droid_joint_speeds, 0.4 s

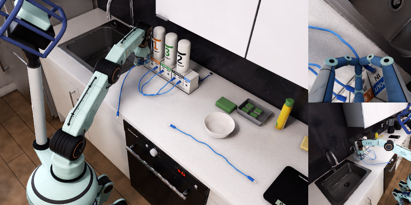R joints -28 46 35 3 86 9, 567 334 969, -1 15 -99, 95 32 4, 2, tips 0 -11 135, 10 2 134, -7 1 133. Torso joints 160. Base. Camera -201 -886 2080, 41 58 -71, 81 -58 0

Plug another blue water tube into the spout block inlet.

[-0.01, -0.13, 0.29, 0.00, -0.16, 0.01, 1.00, 0.000, 0.000, 0.000, 0.000, 0.000, 0.000, 0.000, 0.000, 0.000, 0.000, 0.000, 0.000, 0.000]
